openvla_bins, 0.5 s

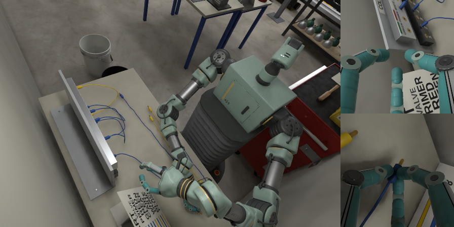R 125 440 927, 30 92 25, -45 37 -81, 9, tips 0 -15 146, 7 4 144, -11 8 146. L -86 199 685, -81 -16 57, 59 -14 80, 26, tips 0 21 146, 19 -10 146, -18 -11 147. Base. Camera 1018, 20 -53 -83

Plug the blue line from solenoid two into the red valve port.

129 126 126 128 128 128 0 128 128 128 128 128 128 128 128 128 128 128 128 128 128 128 49 128 128 128 128 128 128 128 128 128 128 128 128
